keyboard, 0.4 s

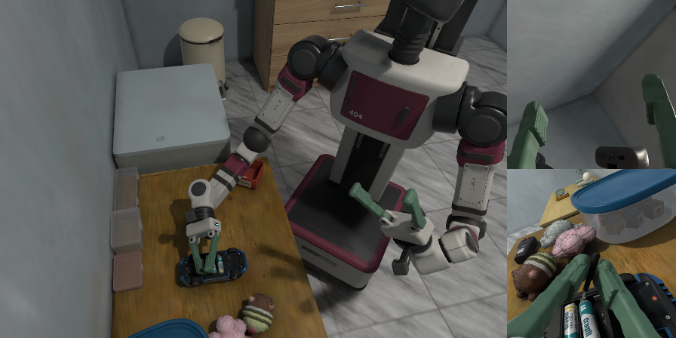R -101 829 369, 11 21 -97, -84 55 2, 6. L 244 496 364, -65 -73 20, 52 -62 -59, 100. Camera 909, 2 76 65, 100 -3 0

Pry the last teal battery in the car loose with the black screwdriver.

R> a8 f9 w1 i4 e7 l11
